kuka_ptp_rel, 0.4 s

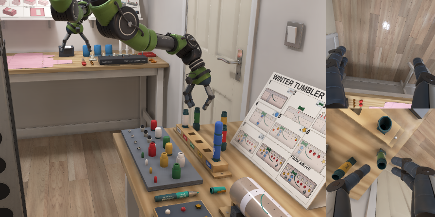R joints -25 29 49 -41 -75 -90, 615 -42 91, 0 0 -100, -58 82 0, 41, tips 0 -29 144, 12 29 146, -12 29 146. L joints 65 31 64 -38 -110 -74, 253 741 198, 0 0 -100, -100 0 0, 126, tips 0 75 145, 12 -74 147, -12 -74 147. Torso joints 802. Base. Camera 22 -1178 519, 34 88 -33, 93 -36 2

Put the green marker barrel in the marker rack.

R: PTP_REL {A1 -0.03, A2 0.62, A3 -2.11, A4 -0.26, A5 1.10, A6 1.03}
R: GRIP(43.8)
R: SET_thumb({thumb_x 0.0, thumb_y -3.0, thumb_z 1.3})
R: SET_index({index_x 0.0, index_y 2.3, index_z 0.1})
R: SET_middle({middle_x 0.0, middle_y 2.3, middle_z 0.1})
